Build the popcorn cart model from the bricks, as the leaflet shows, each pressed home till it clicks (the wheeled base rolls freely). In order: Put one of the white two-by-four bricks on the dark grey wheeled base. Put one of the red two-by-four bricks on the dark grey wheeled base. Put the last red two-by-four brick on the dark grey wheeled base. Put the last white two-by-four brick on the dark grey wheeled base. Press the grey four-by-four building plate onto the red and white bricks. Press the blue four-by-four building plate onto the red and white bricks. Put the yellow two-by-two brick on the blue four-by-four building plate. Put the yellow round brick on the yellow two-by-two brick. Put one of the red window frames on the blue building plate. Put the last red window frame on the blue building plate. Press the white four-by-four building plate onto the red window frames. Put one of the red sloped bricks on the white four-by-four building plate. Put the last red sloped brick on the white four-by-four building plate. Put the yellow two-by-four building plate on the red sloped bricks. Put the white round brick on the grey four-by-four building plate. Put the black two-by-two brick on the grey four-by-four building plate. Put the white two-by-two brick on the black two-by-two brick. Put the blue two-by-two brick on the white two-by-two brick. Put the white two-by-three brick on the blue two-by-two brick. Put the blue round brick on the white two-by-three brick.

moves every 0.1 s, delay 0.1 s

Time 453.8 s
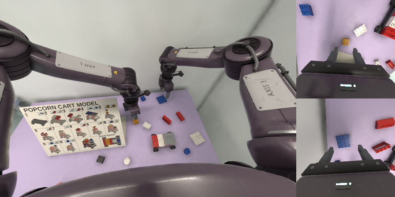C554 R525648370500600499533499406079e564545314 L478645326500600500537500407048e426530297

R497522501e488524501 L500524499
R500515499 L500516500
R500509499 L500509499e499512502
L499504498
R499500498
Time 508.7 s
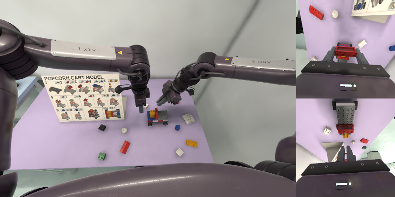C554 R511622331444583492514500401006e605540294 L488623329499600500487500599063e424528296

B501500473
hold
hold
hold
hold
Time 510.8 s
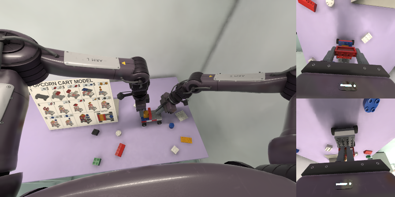C553 R511645332444583492514500401006e602549297 L488635329499600500487500599063e427534300

R498506498 L498522499
R499505499 L500520499
R499504499 L501514499501500499500
R499503498 L501509499
R499503498 L500504499
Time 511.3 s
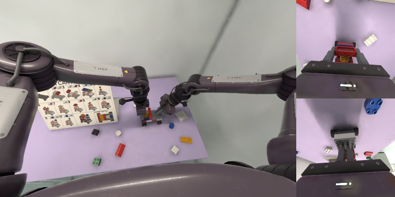C554 R511648332444583492514500401006e601551297 L488645329500600501486499599063e428540301

R500502499 Le505499501
R500503499
hold
hold
hold
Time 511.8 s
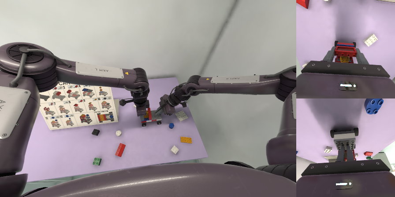C553 R510649332444582492514500401006e601552298 L488646329500600501486499599063e429541302

hold
hold
hold
hold
L499500499
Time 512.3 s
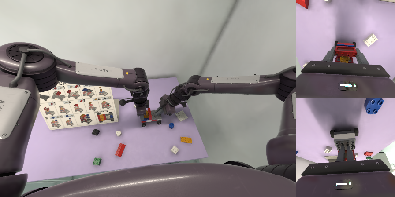C553 R510649332444582492514500401006e601552298 L488646329500600501486499599063e429541302

L499502499
L500503498
L500503499
L499503499500500501500
L499504499
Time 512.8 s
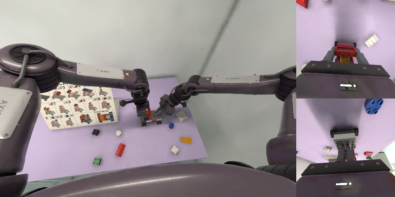C553 R510649332444582492514500401006e601552298 L488648329500600501486499599063e429542302

L499506499500500500500
L499507499
L499506499
L499505499
hold
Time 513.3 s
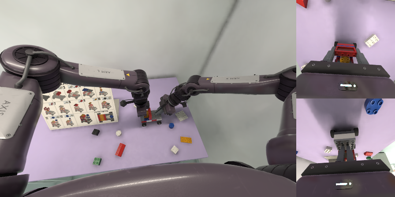C553 R510649332444582493514500401006e601552299 L488649329499600500486499599063e430542302

hold
hold
hold
R500500499 L499503499
R500497499 L499501499500500500512
R499492499 L498500499
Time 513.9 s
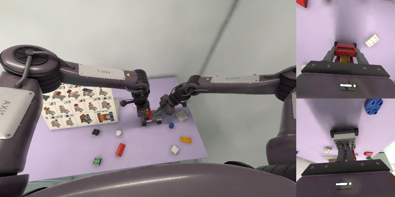C553 R511649332444583492514500401006e601552299 L489648329499600500486500599063e430542302

R499488499 L498500499
hold
R499497498
hold
hold
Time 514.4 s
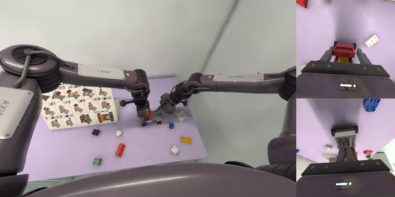C553 R511646332444583492514500401006e602550297 L488648329499600500486500599075e430542302

hold
hold
R504489500501499498500 L499487499
R513481501502498495540 L498475497500500500505
R532489503505495488540 L493470488500503500500
R551504503507491480540 L486473477500506500500
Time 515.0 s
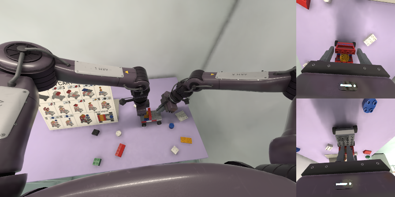C554 R513642332447585493515501401006e603548295 L488643328499600500487500599075e428539301

R560514505508488476540 L478488465500509500500e473488490
R562519507507487475540e496497503 L471505455500511500500e470495489
R557520506506489477540e497506504 L469515451499512500500e469501489
R548519505504491481534e495506505 L470518451499513499500e471505489
R534520503502493486500e492506508 L470519451500513500500
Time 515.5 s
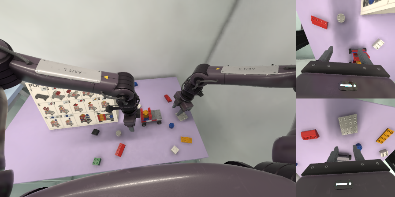C553 R544648335486599498536503407046e604544295 L476639309500600501504499600080e413534295

R520520501502495491500e493511507 L471518452500512500500
R509516499e495512505 L474517457499511500500
R502511499e498510503 L478516464499509500500e478517490
Re498506502 L485518476500506500500e483523493
L492519487500504500500e491522497
